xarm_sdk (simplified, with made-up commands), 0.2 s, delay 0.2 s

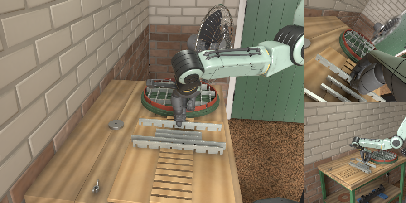R 560 -39 49, 0 0 -100, -32 -95 0, 0, tips 20 48 147, 30 66 149, 8 67 149, -14 51 68. Base. Camera 776 733 514, -14 -88 -44, -99 16 -1
arm.set_servo_cartesian([559.8, -38.9, 49.2, -179.8, 0.0, -18.5])
arm.set_gripper_position(0)
arm.move_thumb(19.6, 47.7, 147.2)
arm.move_index(30.1, 66.2, 149.2)
arm.move_middle(8.1, 66.9, 148.9)
arm.move_ring(-13.5, 50.5, 67.6)
base.move(0.0, 0.0, 0.0)

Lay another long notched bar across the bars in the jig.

arm.set_servo_cartesian([549.0, -81.2, 85.8, -180.8, -0.2, -18.5])
arm.move_thumb(21.7, 65.0, 140.6)
arm.move_index(28.3, 56.6, 145.3)
arm.move_middle(7.6, 59.4, 145.1)
arm.move_ring(-13.5, 50.6, 67.5)
